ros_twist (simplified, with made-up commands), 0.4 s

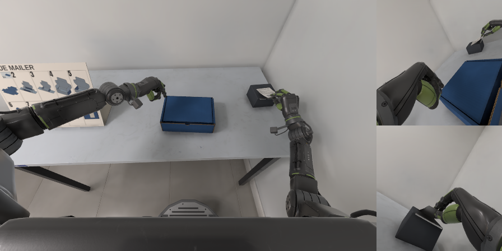R 620 -424 913, 89 9 -44, 44 4 90, 0, tips 15 42 124, 23 52 126, 6 54 125, -10 42 57, -22 41 52. L 581 110 957, 27 -42 -87, -69 54 -48, 0, tips 21 -45 80, 17 -48 124, 6 -43 75, -10 -40 66, -23 -38 60. Base. Head 0 55. Camera 95 0 1418, 57 0 -82, 0 -100 0

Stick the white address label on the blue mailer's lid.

right_twist: {linear: {x: -0.010, y: -0.001, z: 0.053}, angular: {x: 0.00, y: 0.00, z: 0.00}}
right_gripper: {position: 0.000}
right_thumb: {thumb_x: 0.000, thumb_y: 0.000, thumb_z: 0.000}
right_index: {index_x: 0.000, index_y: 0.000, index_z: 0.000}
right_middle: {middle_x: 0.000, middle_y: 0.000, middle_z: 0.000}
right_ring: {ring_x: -0.002, ring_y: 0.003, ring_z: -0.002}
right_little: {little_x: 0.000, little_y: 0.000, little_z: 0.000}
left_twist: {linear: {x: 0.000, y: 0.000, z: 0.000}, angular: {x: 0.00, y: 0.00, z: 0.00}}
left_gripper: {position: 0.000}
left_thumb: {thumb_x: 0.000, thumb_y: 0.000, thumb_z: 0.000}
left_index: {index_x: 0.000, index_y: 0.000, index_z: 0.000}
left_middle: {middle_x: 0.000, middle_y: 0.000, middle_z: 0.000}
left_ring: {ring_x: 0.000, ring_y: 0.000, ring_z: 0.000}
left_little: {little_x: 0.000, little_y: 0.000, little_z: 0.000}
cmd_vel: {linear: {x: 0.000, y: 0.000}, angular: {z: 0.000}}
head: {pan: 0.00, tilt: 0.00}
